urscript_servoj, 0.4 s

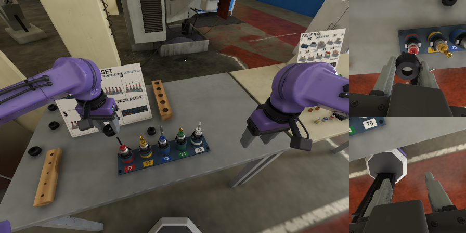R joints 154 68 50 131 -24 -113 82, 356 -247 1104, 1 0 -100, 19 -98 0, 59. L joints 113 63 85 120 -32 -122 99, 418 227 1084, 1 1 -100, -1 -100 -1, 40. Torso joints 761. Base. Head 0 49. Camera 128 0 1474, 66 0 -75, 0 -100 0
servoj([2.6824, 1.1936, 0.8687, 2.2867, -0.4276, -1.9749, 1.4225]) # right
rq_move(94) # right
servoj([1.9791, 1.0937, 1.4787, 2.0929, -0.5528, -2.1210, 1.7285]) # left
rq_move(146) # left
set_torso([0.761])
set_base([0.000, 0.000, 0.0000])
set_head([-0.0012, 0.8493])

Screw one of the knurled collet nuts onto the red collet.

servoj([2.6885, 1.1906, 0.8710, 2.2824, -0.4168, -1.9812, 1.4245]) # right
servoj([1.9631, 1.0752, 1.4903, 2.1475, -0.5647, -2.0890, 1.7815]) # left
rq_move(173) # left
set_torso([0.758])
set_base([0.000, 0.000, -0.0003])
